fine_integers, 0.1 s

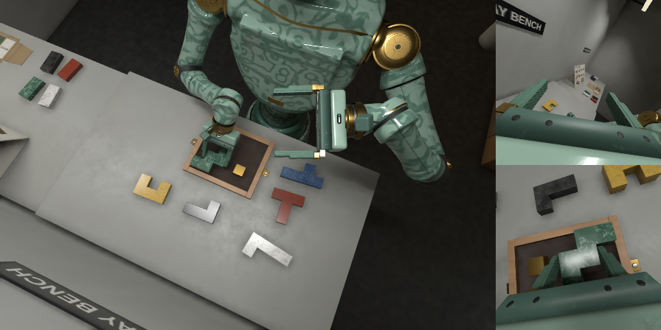R 404 -109 904, 55 -1 -83, -1 -100 1, 71. L 398 68 1312, 40 -91 -7, -88 -40 25, 110. Base. Camera 649 105 1823, -28 -11 -96, -40 92 1
40432,-10881,90445,30022,-61,9018,7074,39831,6834,131235,16304,-8003,12890,11000,0,0,0

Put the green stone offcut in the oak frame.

40466,-10898,89807,30018,-55,9037,6066,39824,6835,131238,16302,-8007,12891,11000,2,-15,0
